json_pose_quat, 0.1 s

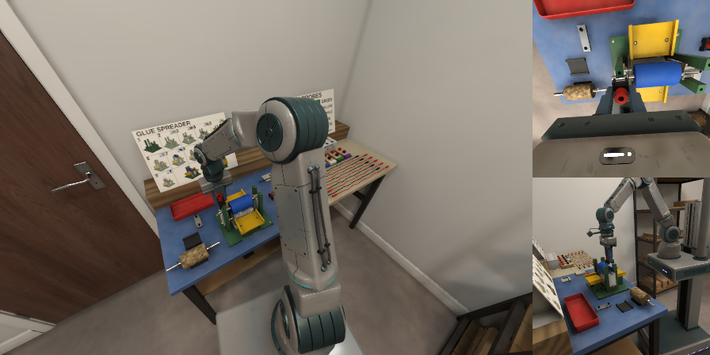R 515 136 1005, 1 0 -100, 20 -98 0, 27. Base. Camera 2 122 1543, 71 -25 -66, -33 -94 0
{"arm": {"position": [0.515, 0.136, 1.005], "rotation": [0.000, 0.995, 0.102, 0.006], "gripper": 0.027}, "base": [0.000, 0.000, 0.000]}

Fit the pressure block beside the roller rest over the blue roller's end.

{"arm": {"position": [0.516, 0.137, 1.001], "gripper": 0.001}}
